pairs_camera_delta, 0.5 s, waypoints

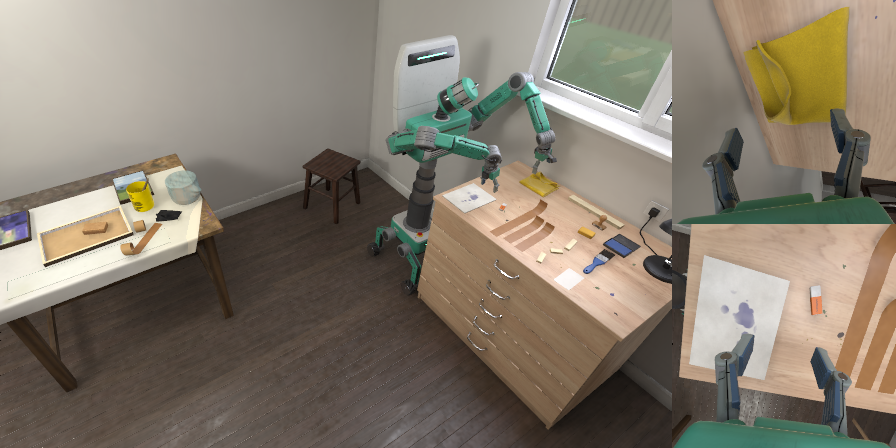R 803 -197 2167, 21 63 75, 55 56 -62, 70. L 1166 -322 2349, 27 60 75, -81 57 -16, 98. Base. Camera 2310, 1 -76 -66

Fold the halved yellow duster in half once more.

R: position x=+1 y=+0 z=+0 | L: position x=-6 y=-20 z=+8 rotation rx=+0.7 ry=+0.5 rz=-0.5 | base forward=+0 left=+0 turn_left=+0.0
